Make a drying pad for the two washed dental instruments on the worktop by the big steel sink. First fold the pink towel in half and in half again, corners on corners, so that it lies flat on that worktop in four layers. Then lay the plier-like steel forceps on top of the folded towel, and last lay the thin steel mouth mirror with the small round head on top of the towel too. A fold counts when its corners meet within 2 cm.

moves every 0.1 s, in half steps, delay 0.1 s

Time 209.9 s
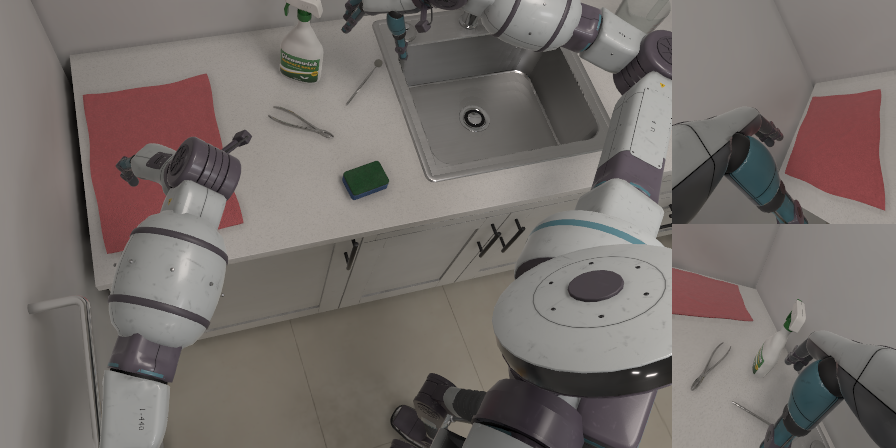C564 R544772494500600501413499550119t521486652i530630654m506630655e677734453 L445757383500600501587500450119t521513652i530370654m506370654e455715255

hold
Le502484496
Le505460498
Le508446498
Le511438497
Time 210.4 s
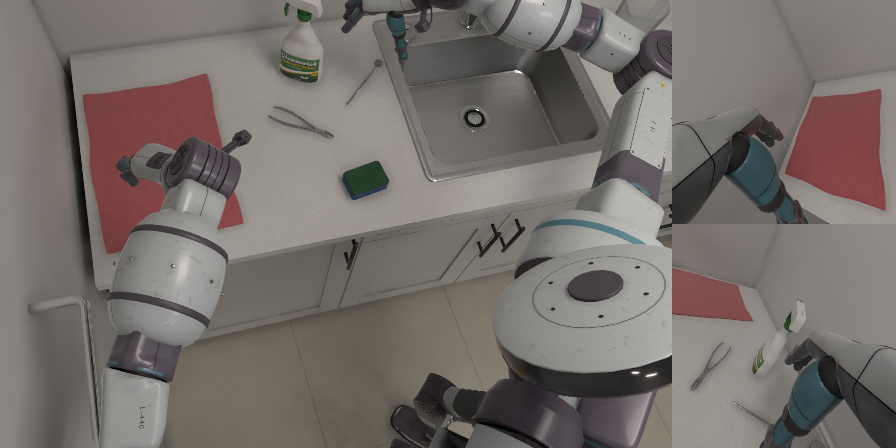C564 R544772494500600501413499550119t521486652i530630654m506630655e677734453 L445757383500600500587500450119t521513652i530370654m506370654e455711254

Le513438498
Le514442496
L498500499e515442501
Le517440502
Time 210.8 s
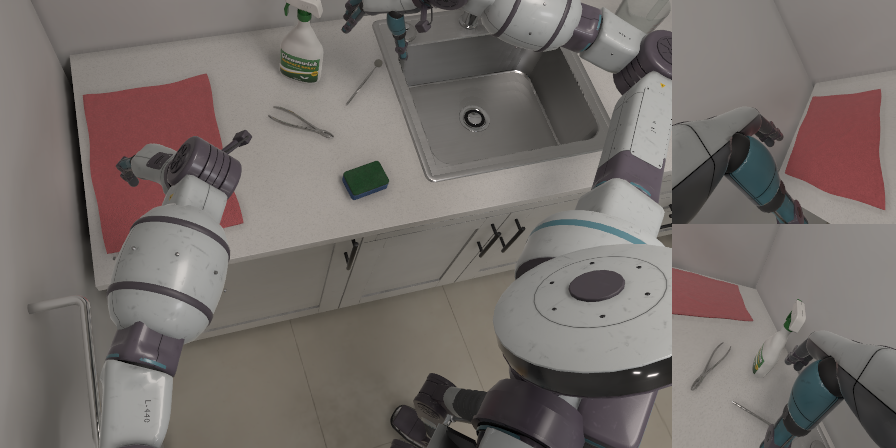C564 R544772494500600501413499550119t521486652i530630654m506630655e677734453 L445757383500600501587500450119t521513652i530370654m506370654e458698254

Re500504500 Le519442503
L500496500e518448501
Le510474503
L500496500
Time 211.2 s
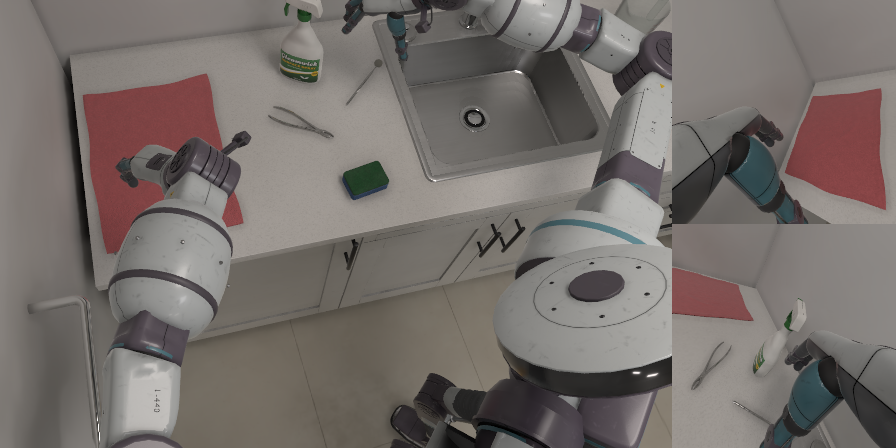C564 R544773494500600501413500550119t521486652i530630654m506630655e677734453 L445758383500600500587500450119t521513652i530370654m506370654e462686255

hold
hold
hold
R495504488503498506500t500501501i500499501m500498500e513424493 L505510507500504500500t500499500i500501500m500502500
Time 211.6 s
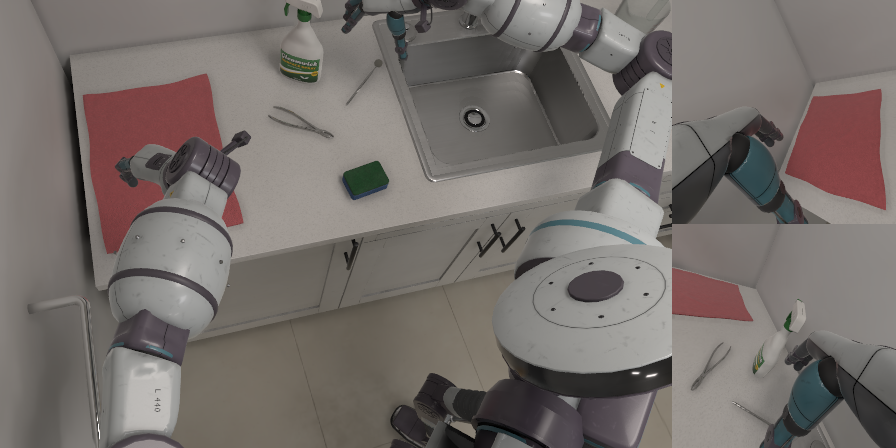C564 R544772494500600501413499550119t521486652i530630654m506630655e677734453 L445757383500600501587500450119t521513652i530370654m506370654e462685255

R492508477506498510500t500505501i500495501m500495500e526378487 L509520512500508500500t500495501i500505501m500505500
R493508467508498514500t500508501i500492501m500492500e524382481 L514528517500512500500t500492501i500508501m500508500
R486524447511496522500t500511501i500491500m500490500e521404477 L521552525500520500500t500490501i500510501m500510500
R479524434515492531500t500511501i500495499m500489500e525422475 L526560539500528500500t500490500i500510500m500511500
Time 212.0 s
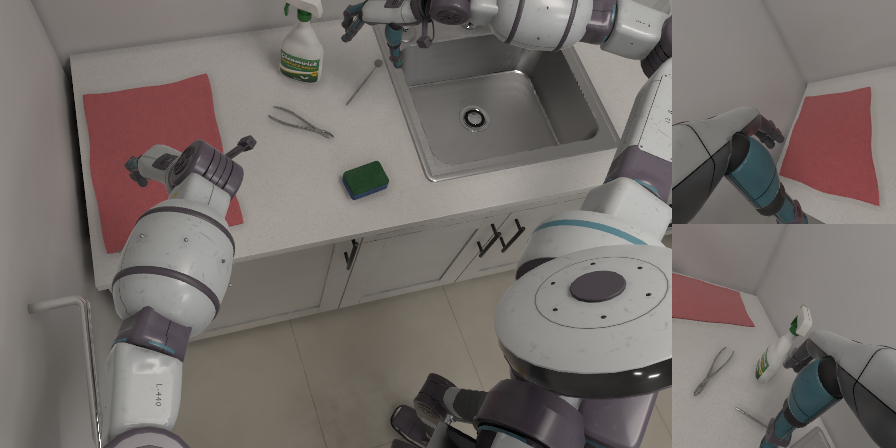C564 R542775489492599506413490548110t521492653i530619657m506624654e681717451 L448763386500600500583500444110t522507653i530378655m506376654e462687256

R480530428514490533500i500497498m500489500e527464480 L528564540500530500500t500489500i500510500m500511500
R484528432511492531500t500504499i500496499m500489500 L527556535500526500500t500489500i500510500m500511500
R485524440508492527500t500502498i500493499m500489500 L524548531503522499500t500489500i500510500m500511500
R483522443509492525500t500505499i500491500m500489500 L521548529503522499500t500489500i500511500m500511500
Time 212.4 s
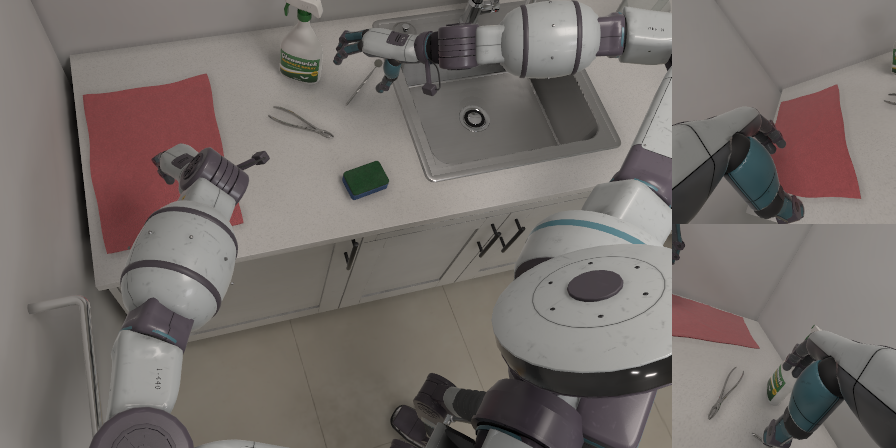C564 R536780475469594515415466541089t521502654i530614655m506610654e686708447 L453775394500600500570500428083t522494653i530391655m506390654e460694262

R480524444510494524500t500508500i500490500m500489500 L521550529500522500500t500489500i500510500m500511500
R481524447510494524500t500510500i500489500m500489500 L521550529500520500500t500490500i500511500m500511500e496526528
R483524448510494524500t500511500i500489500m500495500 L522548530501520498500t500499500i500501500m500501500e497526523
R483524448510494524500t500510500i500495500m500495500 L521546529503522499500t500491499i500506499m500503499e497530523
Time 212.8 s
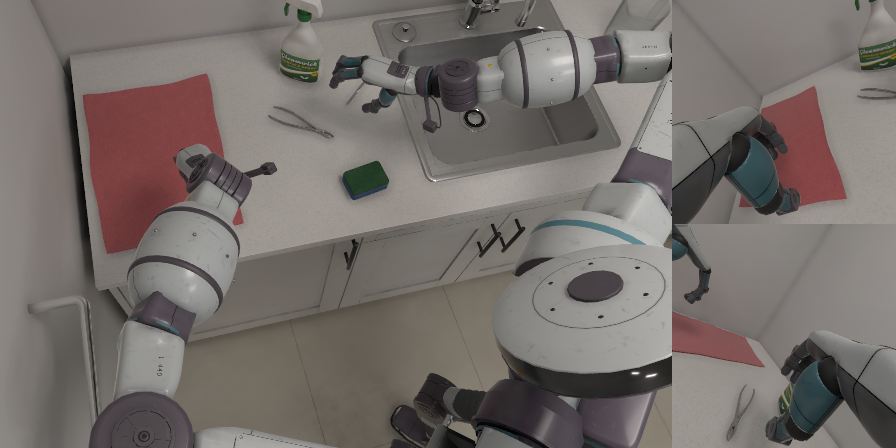C564 R532785463452585520421448533067t521511653i530601655m506596655e688716447 L458786400500600500557500418057t522481653i530404655m506404654e458701267

R482524445509494525500t500510500i500495500 L521548528502522501500t500501500i500503500m500502500e497530526
R480526441510492528500t500499500i500498500m500499500 L521552528500522500500t500497500m500504500
R478528440512492529500t500507499i500492499m500496499 L522554530500522500500t500496500i500503500m500501500
R475528441509494530500t500501500i500498500m500499500 L523552533500524500500t500501500i500501500
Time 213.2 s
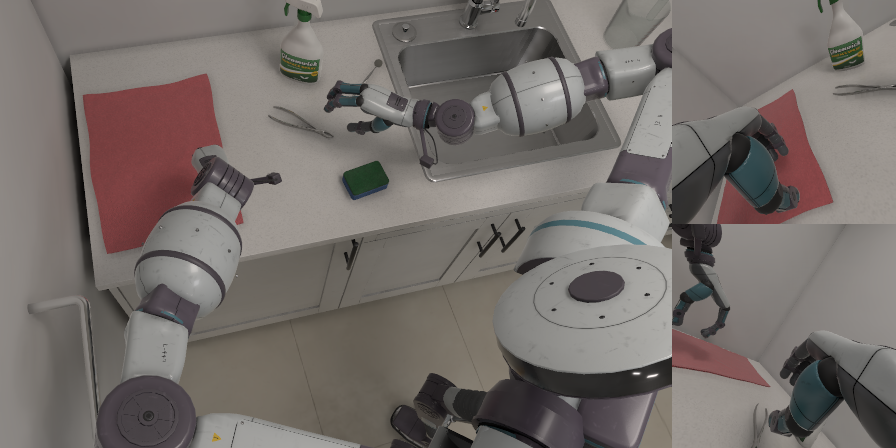C564 R527789451436573524432431525055t521519653i530595655m506594654e686724449 L463797406500600500543500410053t522479653i530407655m506406654e458707273

R461530447507498524500i500499500 L520546531500522500500t500499500i500501500m500501500e502528530
R442532460504504518500t500501500m500502500 L518540526501516498500i500499500e503520524
R421526494496514503500t500501500m500501500 L510524515503510499500
R409520530490522485500m500501500e415568522 L503510504
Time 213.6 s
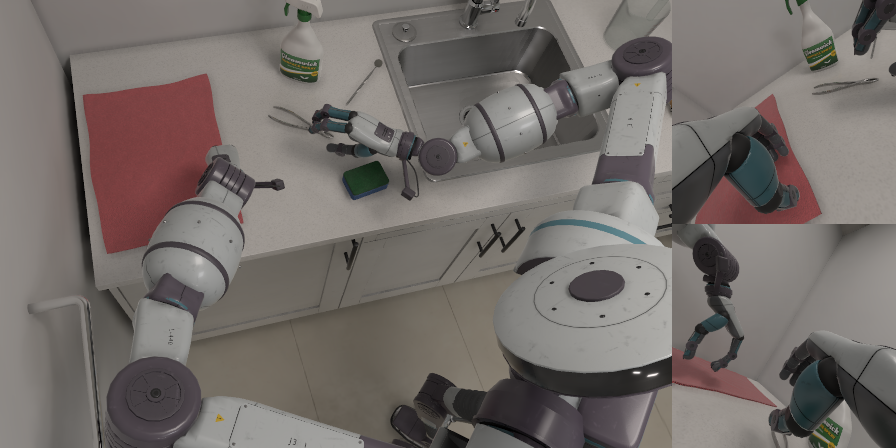C564 R516795441425561527444421523050t521522653i530593654m506593654e675739454 L467806413500600500529500404050t522478653i530408655m506407654e458714280

R402512547484526475500e403552523
R400508555481530472500e390542522
R398508558477532471500
R393510563472534471500
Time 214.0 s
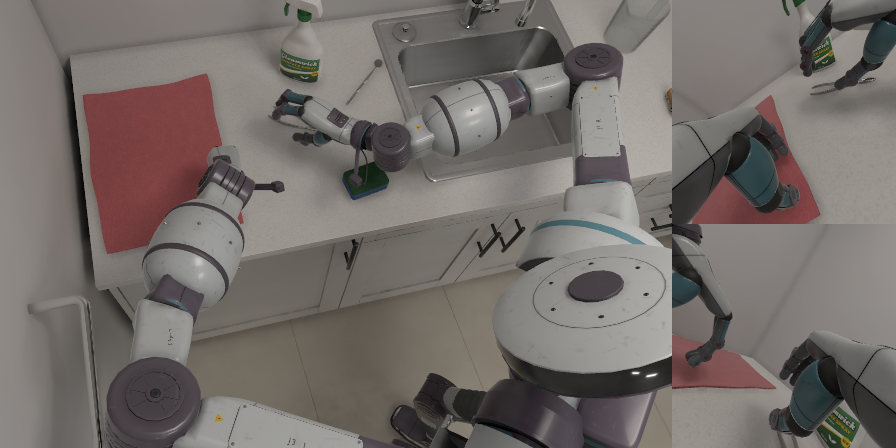C564 R496799453443576531438435544050t521523653i530593654m506593654e655752459 L467807413500600500529500404050t522477653i530407655m506407654e458715280

R390512568470534475500e357526507
R388510569469536477500e352518500
R389510570468536480500e351514490
R390510568466538484500e352510479
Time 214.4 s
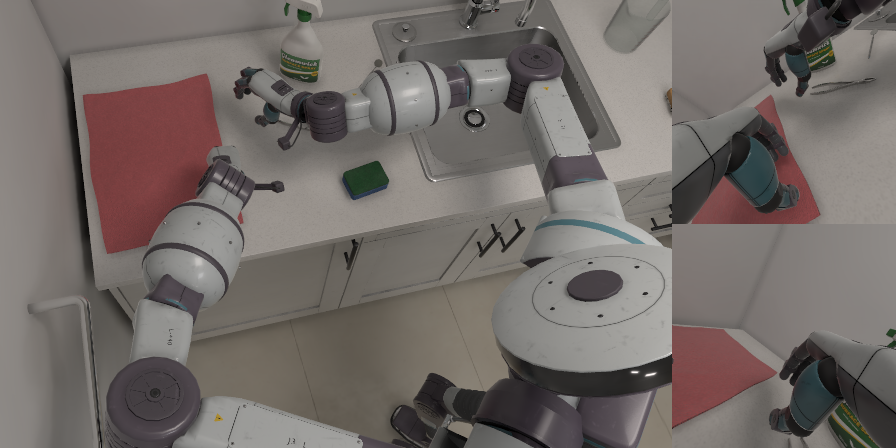C564 R473803467465591523444460572050t521523653i530593654m506593654e625758461 L467807413500600500529500404050t522477653i530407655m506407654e458715280

R394510570465538485500e354506471
R397510569467536489500e358502464
R413510560472532494500e380500462
R439506542479524497500e413498467
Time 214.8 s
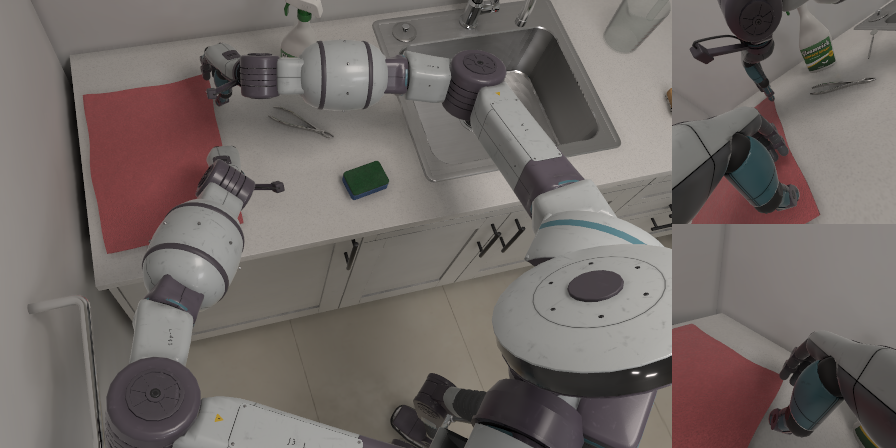C564 R451806481478597504463487592050t521523653i530593654m506593654e593759455 L467807413500600500529500404050t522477653i530407655m506407654e458715280

R467502528488514501500e450496480
R490498515497506501500
R501498507 L504500500
hold
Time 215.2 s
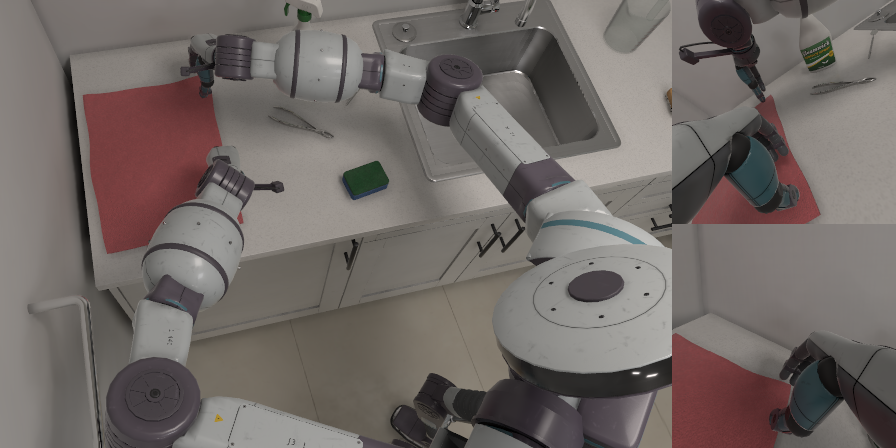C564 R445807485479598498471495596050t521523653i530593654m506593654e580759451 L467807413500600500529500404050t522477653i530407655m506407654e458715280

R500502500
L498500499
L498500499
R501508503 L500508500
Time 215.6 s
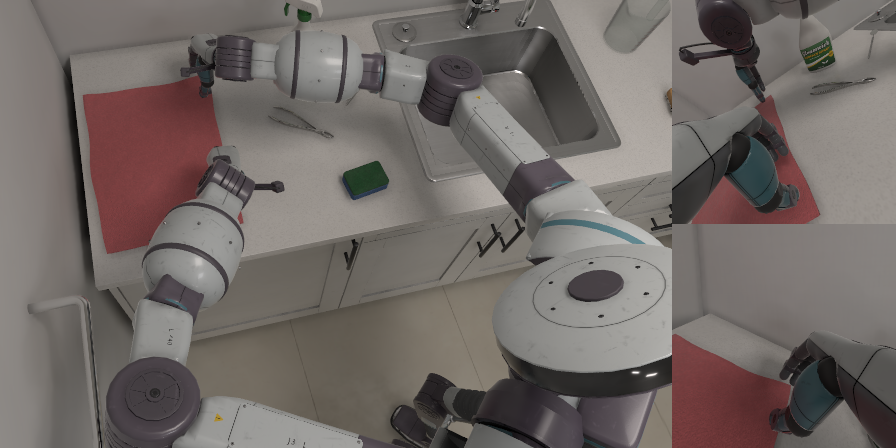C564 R445807485479598499471495596050t521523653i530593654m506593654e580759451 L467807413500600500529500404050t522477653i530407655m506407654e458715280

R499520502 L500522500
R497538501 L498538499
R496546503 L496548500
R499544502 L497546501e500522509
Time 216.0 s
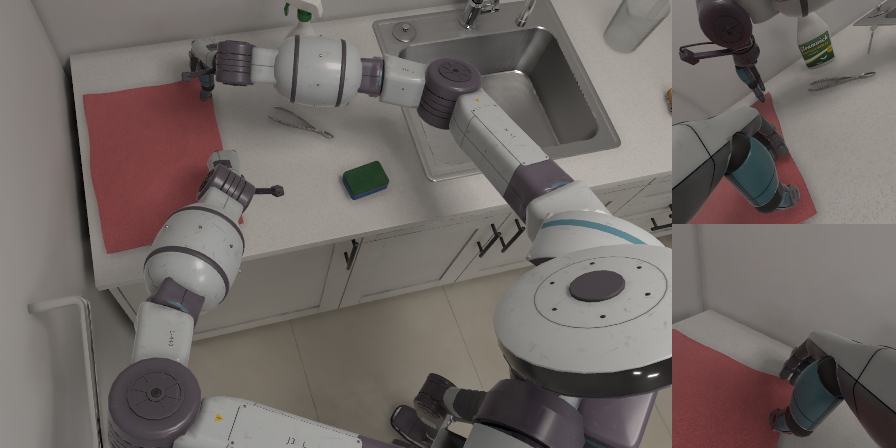C564 R445812485479598499471495596050t521523653i530593654m506593654e580761450 L467813413500600500529500404050t522477653i530407655m506407654e458718280

R500534500 L500534500
R500520500 L503520499
R501512498 L503514499
R500514500 L500516500498500499500
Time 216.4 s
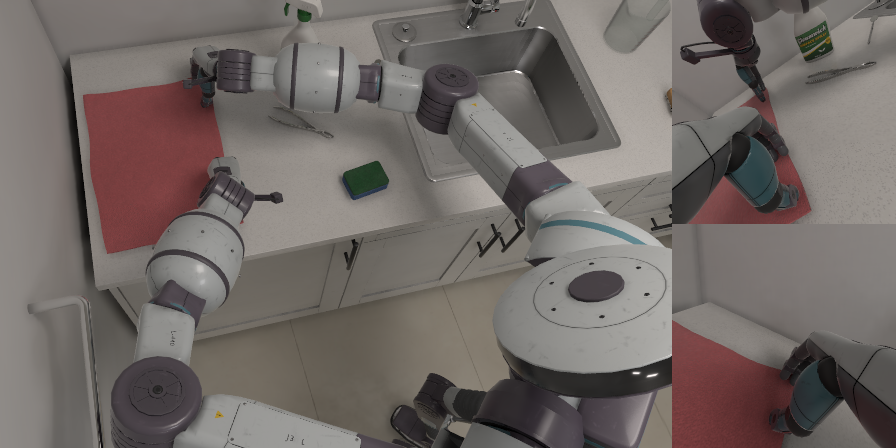C564 R445818485479598499471495596050t522523653i530593654m506593654e580764449 L467818413500600501529501404050t521477653i530407655m506407654e458721282

R499514502
hold
Rt499499500 L500514500
R497514501499500497500t499500500i500499500 Lt501499500i501501500
R496510500500502487500t499504500i500495500m500496500 L499510502t501496500i500505500m500504500
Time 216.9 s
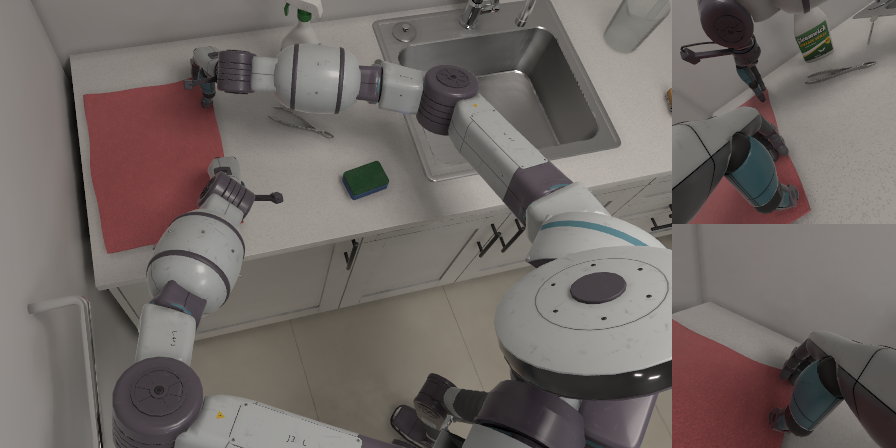C564 R445818485478598499471495596049t522524653i530593654m506593654e580764449 L467818413500600501529501404050t521477653i529407654m506407654e458722282

R493508496502502476500 L497508505
R492506493502500476500t499504500i500495500e455478482 L496506507t500496500
R497506494502500480500t499504500i500495500m500496501 L496506507t500496500i500505500m500504500
R501504494502500488500i500495500 L498506508i500504500m500504500
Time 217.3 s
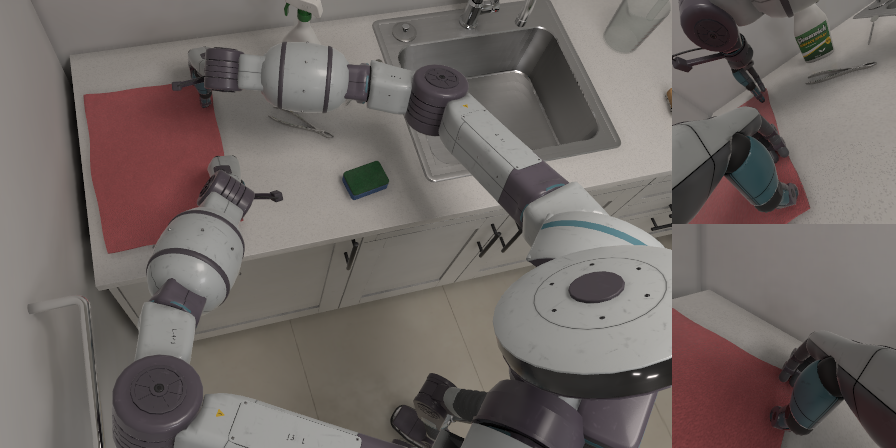C564 R444818484491600499471499596041t522527653i529588654m506590654e572761446 L467818414500600500529500404043t521474653i529411654m506411654e458722283

R502504492t499503500i500495500m500496500 L498506508t500496500i500504500
R503506495t500503500i500495500m500495500 L496506507t500496500i500504500m500503501
R503506495t500503500i500495500m500495500 L496506507t500496500i500504500m500503501
R503506495t500503500i500495500m500496500 L496506507t500496500i500504500m500504500
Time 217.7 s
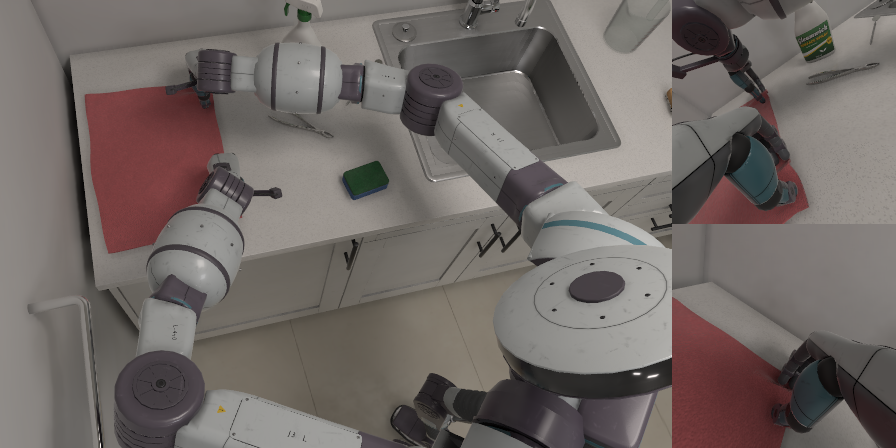C564 R445818483496600500471499596032t522531653i529582655m506585654e570760445 L466818415500600500529500404035t521472653i529417654m506415654e459722284

R501506494t500503500i500495500m500495500 L496506507t500495500i500504500m500504500
R501506494t499503500i500495500 L496508507t500495500i500504500m500504500
R502506492t499503500i500495500m500496500 L496506507t500495500i500503501m500504501
R502506492t500503500i500495500m500496500 L498506508t501495500i500503501m500504501
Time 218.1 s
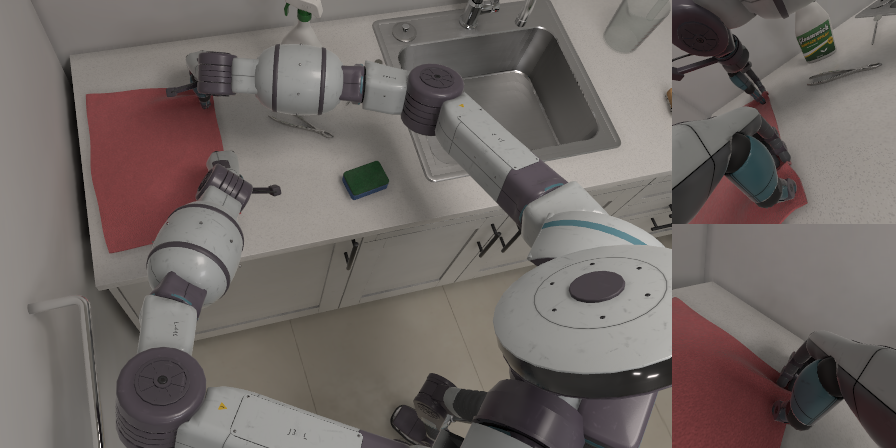C564 R445818481496600500471499596021t522536653i529576655m506579654e571761446 L466818417500600500529500404025t521467653i529423654m506422654e459722285

R501506494t500503500i500494500m500496500 L498508508t501495500i500504500m500504500
R501506494t500503501i500494500m500496501 L496508507t500495500i500505500m500505500
R501506494t500503501i500494500m499496501 L496508507t500495500i500505500m500504500
Rt500504500i500494499m499496500 Lt500494500m500504501
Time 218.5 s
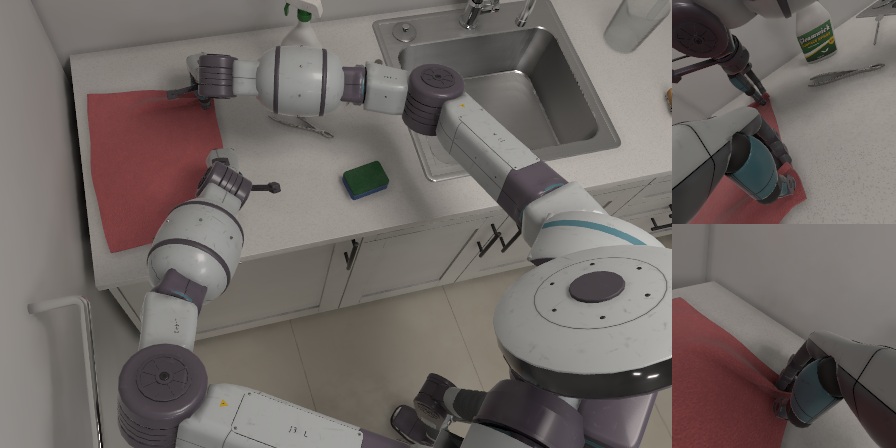C564 R446818480496600500471499596013t521539653i529570655m506575654e571761446 L465818418500600500529500404015t521463653i529428654m506427654e459722286

R501506498t500505500i500493500m500495500 Lt500494500i501504500m500504500
Rt500506500i500494499m500495500 Lt500494500i501505500m500504500
Rt500506500m500495500 Lt500494500m500505500
Rt500502499i500498499m500495500 Li500505499m500505500
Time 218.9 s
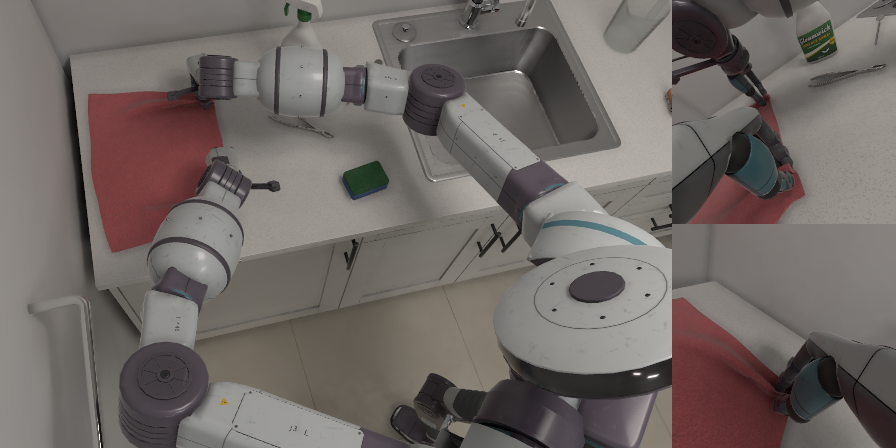C564 R446818479496600500471499596004t522542654i530565655m506569655e571761446 L465818419500600500529500404005t521458654i530433655m506432654e459723287

Rm500495500 Lt500498499i500506499m500505500
Rm500494500 L497508501t501495499i499502500m500503500
Rt500510498i500494498m500499499 Lt502484495i499509497m500503498
Rt501520494i500487495m501497497 Lt503472491i499514494m500506496
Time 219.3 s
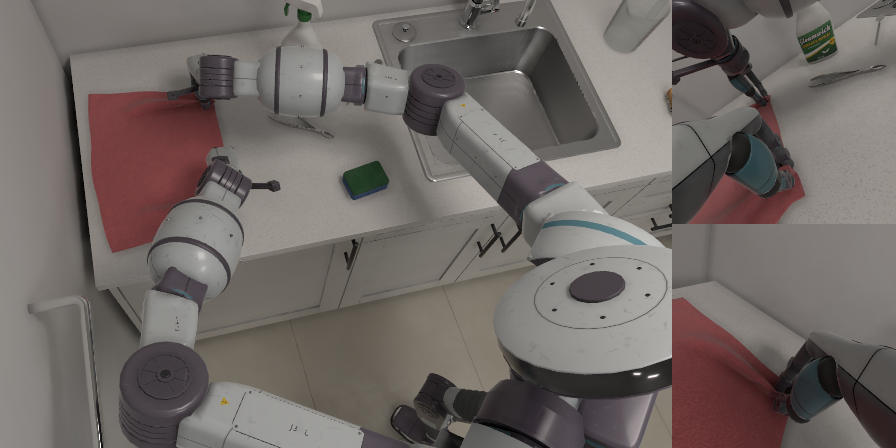C564 R446818479496600500471499596002t522542654i530566655m506563655e571761446 L465818419500600500529500404002t521458654i530435655m506436655e459723287

Rt503530489i499481492m501494495 Lt504465487i499520491m501509495
Rt503531488i499479491m501492496 L498508499
Li499520491
hold
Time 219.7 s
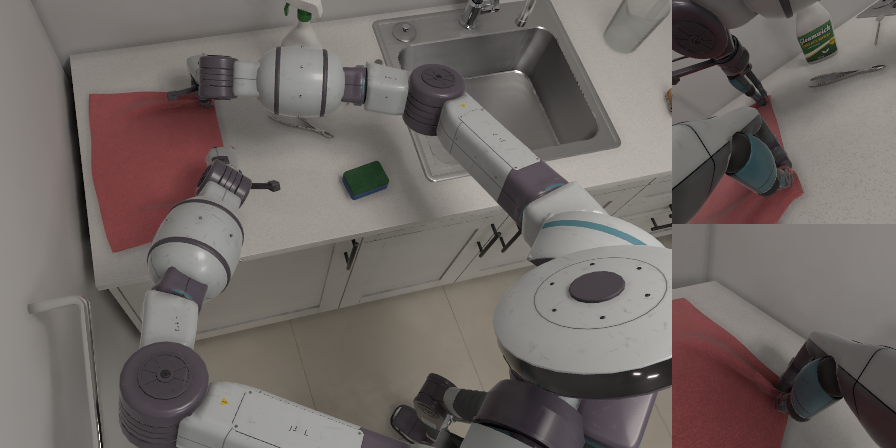C564 R446818479496600500471499596000t520545653i525565655m506563654e571761446 L465818419500600500529500404000t519455654i526435655m506437654e459723287

Rm500493496
R500504500 L498506499
R500492500499500502500 L499494497500500504500
R503476499498500504500 L502478496501500512500
R505452498498500508500 L505452496505500521500e501462494
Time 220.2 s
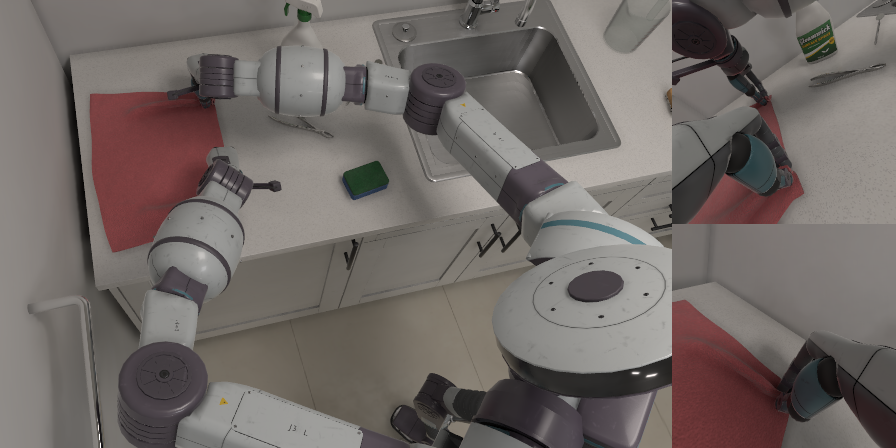C564 R446817479496600499471499596000t520545653i525566655m505563653e572761446 L465817418498600500529501404000t519455654i526435655m507437654e459722287

R506434494496500512500 L508434493505498528500
R508422493495500513500e527474521 L511424492504498534500
R506422494494500515500e527474521 L511424492505498537500
R505422496492500514500e526476519 L508422493505496537500
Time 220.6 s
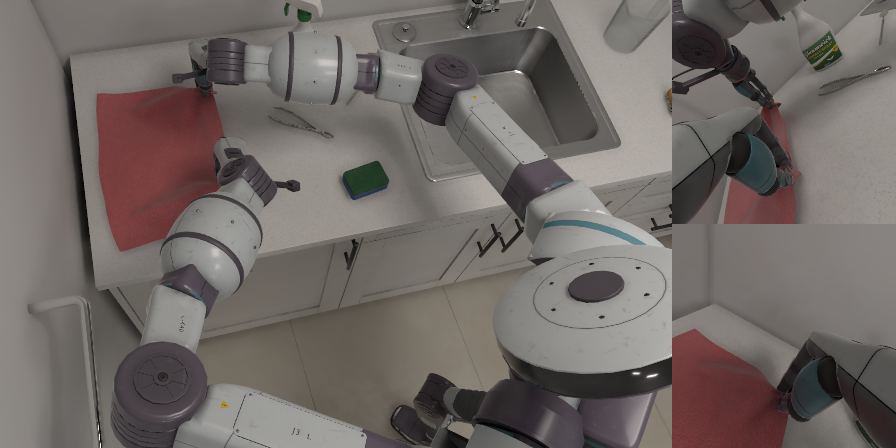C564 R447802478487599497471499596000t520545653i525566655m505563653e577757450 L466802417476597504528511405000t519455654i526434655m507436654e460714285

R505422496493500512500e524478515 L508422493505494537500
R509416496495500513500e524476515 L514418496506494535500
R514408496495500513500e525474516 L518412496504494534500
R521400500495500513500e529472518 L524404497503492531500
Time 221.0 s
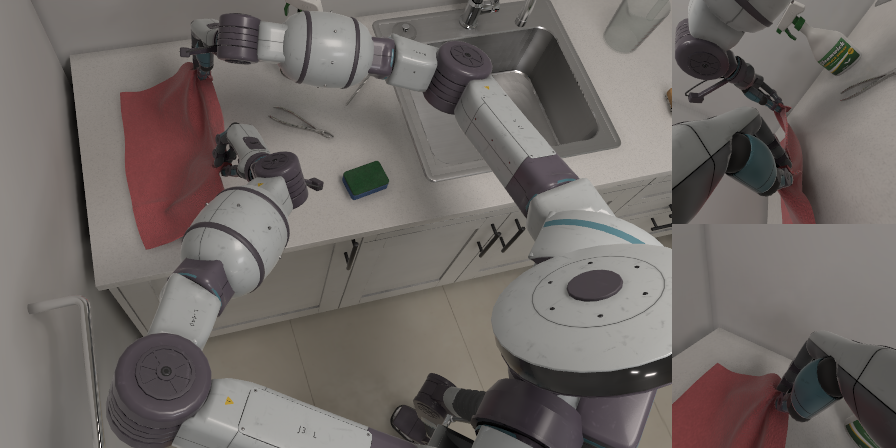C564 R448784477476597493472499596000t520545653i525566655m505563653e582752453 L467784416451587508528524407000t519455654i526434655m507436655e461703285

R525396500495500513500e529470518 L528398499503492531500e527434526
R526390503495500513500e528466515 L529394502504490530500e532430529
R527390501494500511500e525464513 L529394502504490530500e536430531
R527394501494500511500e521466511 L529396502503490529500e538434530
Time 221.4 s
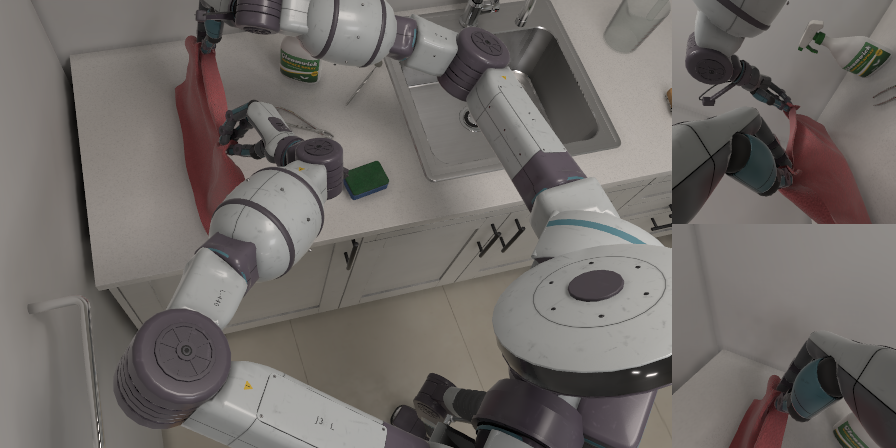C564 R453760477467594491472500596000t520545653i525566655m505563653e589745457 L472760416432573507527534410000t519455654i526434655m507436655e467690290

R525402500497500510500e518470510 L527404501504490527500e538438530
R520418502498500508500e514474508 L520420502504492522500e533448523
R512446499497500505500e507482504 L513448500501494514500e524466518
R495482497 L498482499501496507500
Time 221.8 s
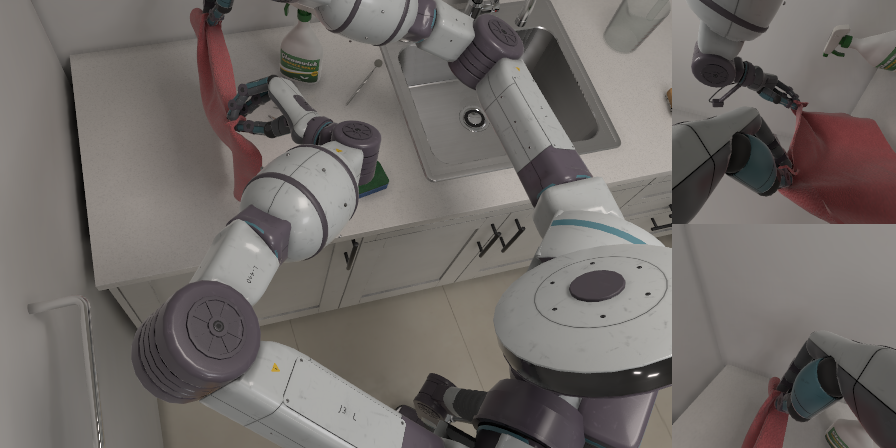C564 R458741476460591488472500596000t520545653i525566655m505563653e593738459 L477741415420560505526541413000t519455654i526434655m507436655e474676295

R480506496499500502500 L480506496
R463532489 L461532488
R448542483501500498500 L448542483499500497500
R436548479502500496500 L436550479498502495500e473528462
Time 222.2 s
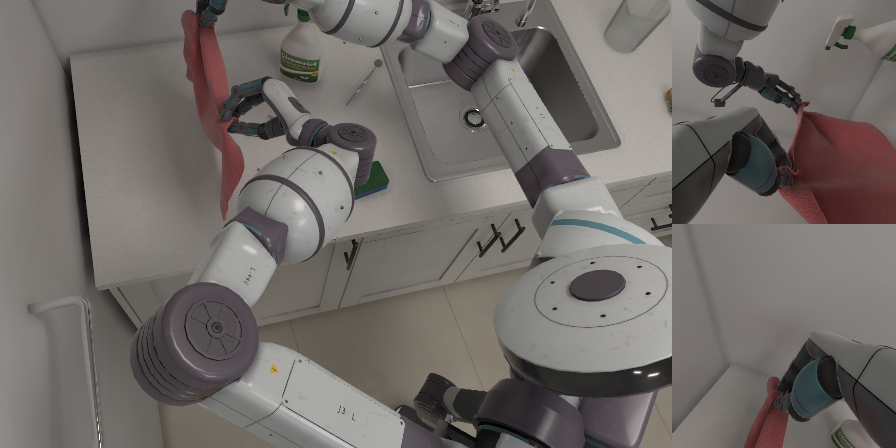C564 R452743475459591488472500596000t520545653i525566655m505563653e590739458 L472743414419559504526542413000t519455654i526434655m507436655e474677294

R427554476502500496500 L428552477498504492500e471528453
R423556474502500496500 L423554474499506488500e469534444
R423558474503500495500 L421554473499506486500
R423556474503500495500e432506461 L421554473497506485500
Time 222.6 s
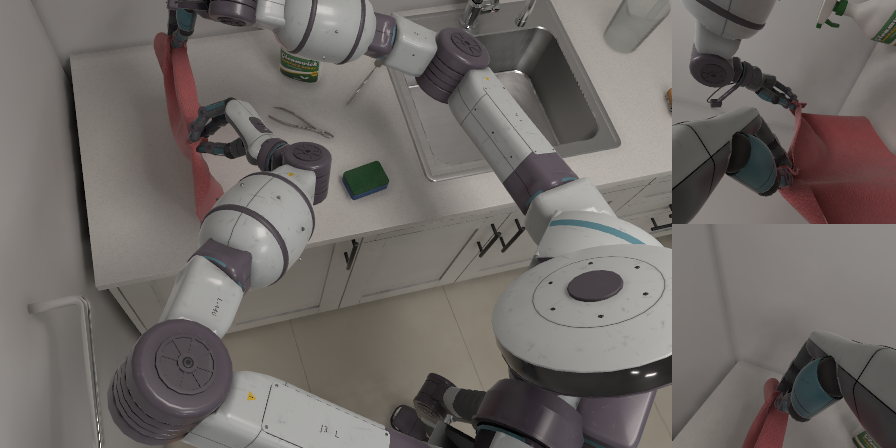C564 R437755470463592488471501596000t520545653i525566655m505563653e577742453 L456755409424564505526539412000t519455654i526434655m507436655e467684285

R425562475503500495500e432506458 L425562475497506485500
R428566477504500493500e432510454 L428564477497506480500
R432572479505500491500e431512451 L430570478496508478500
R434574480505502491500e434512446 L430570478497508476500
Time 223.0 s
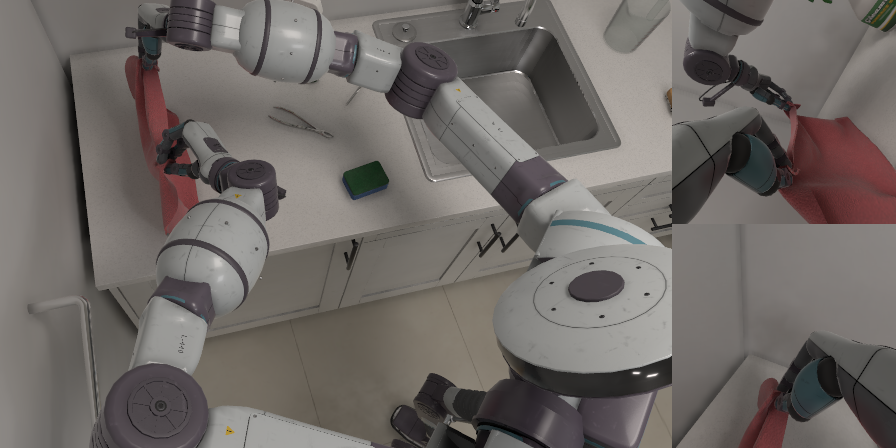C564 R421769465469594489471501596000t520545653i525566655m505563653e561743444 L440769404433574506527532409000t519455654i526434655m507436655e462692273

R434574480505502491500e430510440 L432572479497506476500
R435568481504500493500e431506435 L434564480497506476500
R442566482504500493500 L442564482496506478500
R456548485505500496500 L455546487498504483500
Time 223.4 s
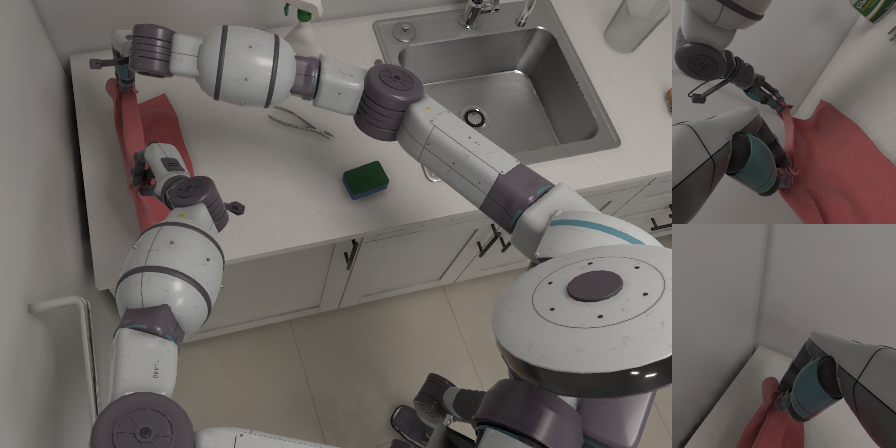C564 R407784461475597491471501596000t520545653i525566655m505563653e545745431 L426785400447585506528524407000t519455654i526434655m507436655e459699266

R472532489504502497500 L471534491499502488500
R488516498 L487514495
L498502499
R502500501 L502498501
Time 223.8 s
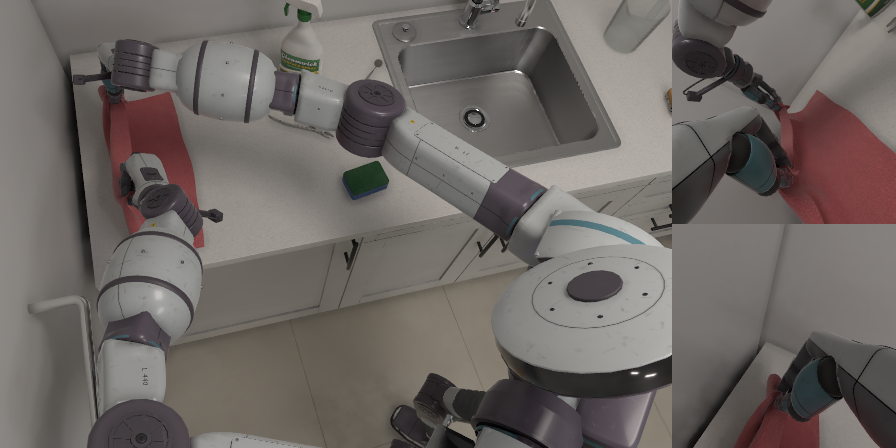C564 R401791460478597493472500596000t520545653i525566655m505563653e536746421 L420791398454588507528522407000t519455654i526434655m507436655e458703265

hold
hold
R498500499 L498500499
L500500500
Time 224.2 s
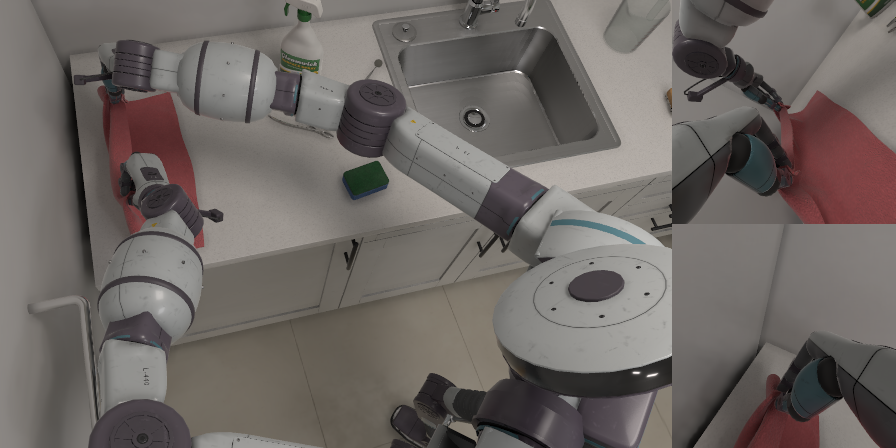C564 R401791460477597493472500596000t520545653i525566655m505563653e536746421 L420791398453588507528522407000t519455654i526434655m507436655e457703264

hold
hold
hold
hold
R508506502499498497500 L506504501498502495500
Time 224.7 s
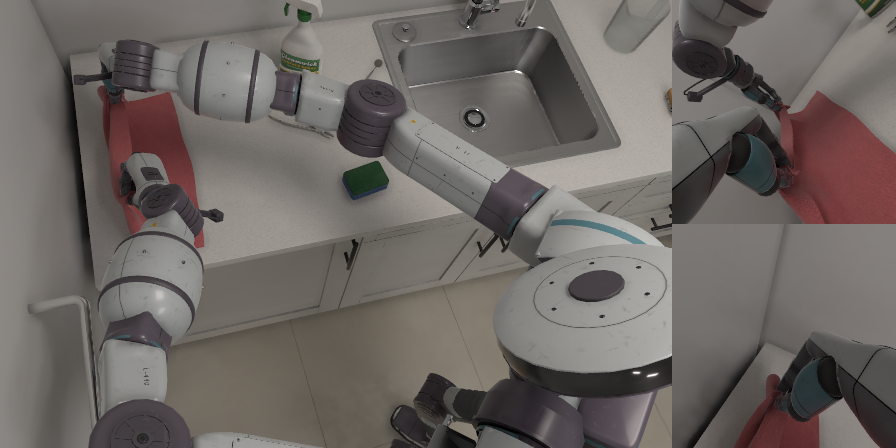C564 R401790460477597493472500596000t520545653i525566655m505563653e536746421 L421791399453588507528522407000t519455654i526434655m507436655e457703264

R518510505498498495500 L516508504495502488500
R530518507497500489500 L529514509493502480500e509472525
R542524511496500486500 L541520513491502475500e512466536
R549532515495500484500 L545528513490502472500e508486536
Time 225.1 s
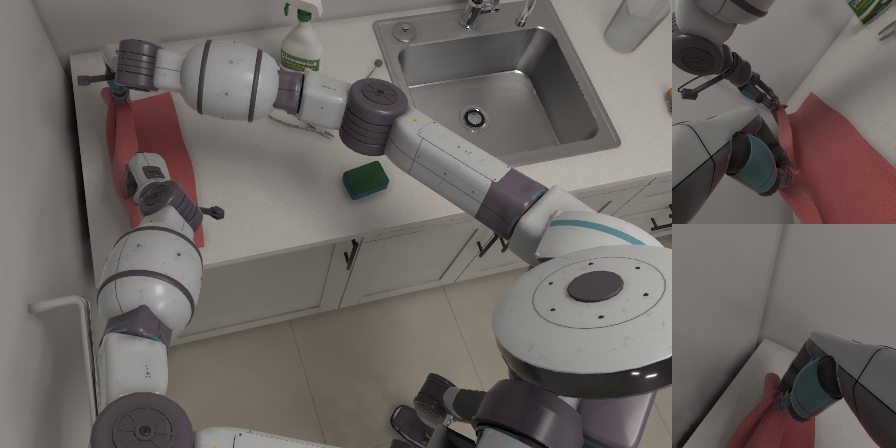C564 R406793460483598492471503596000t520545653i525566655m505563653e539748424 L426793400463593504529515405000t519455654i526434655m507436654e459698269

R550534513495498484500 L548530517489502469500e499518527
R547540510495498484500 L547538514490502467500e496532525
R544544510495498484500 L543544512489500469500e497532526
R544546510495498484500 L542544511490498472500e498532529
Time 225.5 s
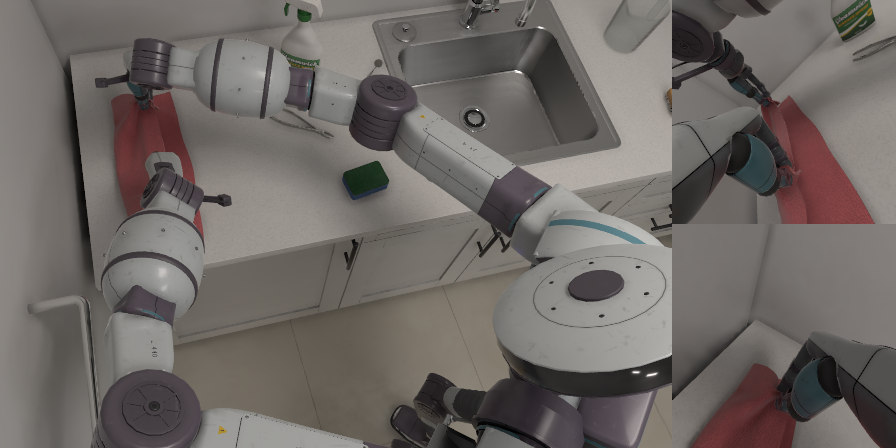C564 R416800462492599489471509595000t520545653i525565655m505563653e543750428 L436800402482598497529503404000t519455654i526434655m507436654e459701273

R542542511495498484500 L539540512491498475500
R531534506497498489500 L530532507493498480500
R520524502497500494500 L520522502493498487500
R513518493 L510510494495500493500
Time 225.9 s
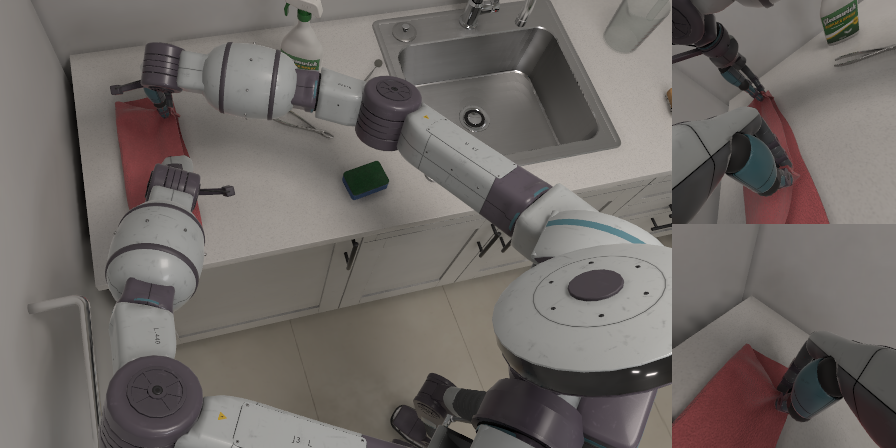C564 R425809464503599486471515594000t520544653i525565655m505563653e547753430 L445809404501600490530490405000t519455654i526435655m507436654e459708279

R507516488499500497500 L505504491496500495500
R505518487 L503506490
R504520484 L505510491
R504520484 L502514496502500501500
